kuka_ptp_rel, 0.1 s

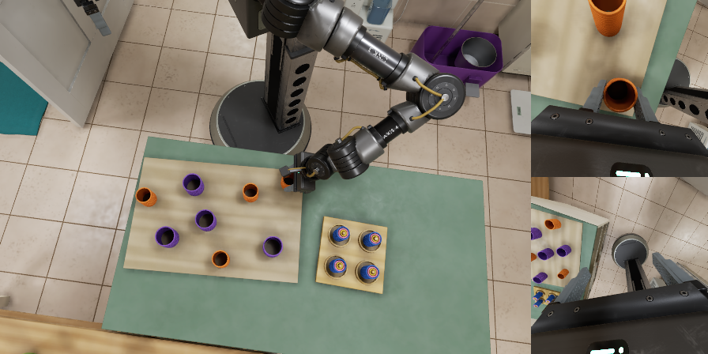R joints 134 -9 -108 86 -67 45 -173, 453 59 428, 0 0 -100, 0 -100 0, 110. L joints 104 135 -133 124 -49 -11 -134, 147 516 47, 35 -17 -92, -44 -90 0, 46. Torso joints 875. Camera 363 748 1101, -14 -25 -96, -91 41 3

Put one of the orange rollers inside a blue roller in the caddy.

R: PTP_REL {A1 0.00, A2 0.08, A3 0.02, A4 0.08, A5 0.01, A6 -0.03, A7 0.01}
L: PTP_REL {A1 -1.47, A2 -0.15, A3 1.91, A4 1.26, A5 -0.44, A6 0.45, A7 1.33}
L: GRIP(37.4)
